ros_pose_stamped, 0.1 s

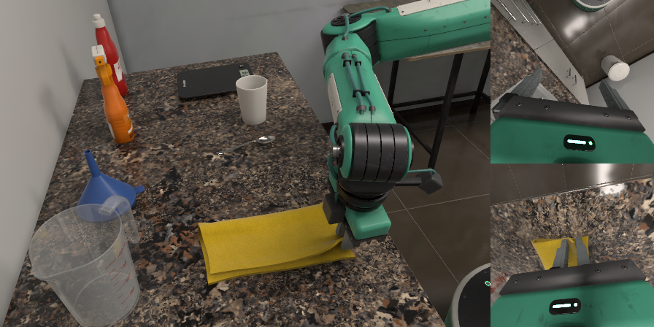R 536 -467 26, -17 -17 -97, 67 71 -24, 15. L 564 -109 271, 0 0 -100, 0 100 0, 110. Camera 977 -306 532, -62 -50 -61, -57 81 -8
right_pose: {position: {x: 0.5362, y: -0.4671, z: 0.0258}, orientation: {x: -0.366, y: -0.923, z: 0.112, w: 0.045}}
right_gripper: {position: 0.0149}
left_pose: {position: {x: 0.5644, y: -0.1091, z: 0.2710}, orientation: {x: 0.000, y: -1.000, z: -0.001, w: 0.001}}
left_gripper: {position: 0.1100}

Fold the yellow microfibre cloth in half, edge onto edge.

right_pose: {position: {x: 0.5438, y: -0.4601, z: 0.0275}, orientation: {x: -0.366, y: -0.923, z: 0.112, w: 0.045}}
right_gripper: {position: 0.0150}
left_pose: {position: {x: 0.5646, y: -0.1090, z: 0.2708}, orientation: {x: 0.000, y: -1.000, z: -0.001, w: 0.000}}
